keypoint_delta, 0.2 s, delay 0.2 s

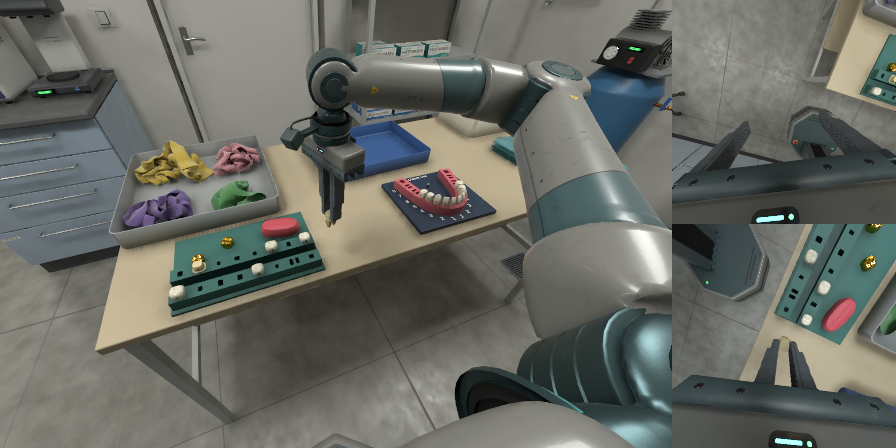R -9 382 437, -1 100 0, -62 0 79, 19. L -552 254 65, 0 100 0, 68 0 73, 128. Base. Head -28 44. Camera 518, 0 69 72, 100 0 0

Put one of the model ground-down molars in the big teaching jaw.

R601500561493501519508501482 L500500500 B500500500 E500500
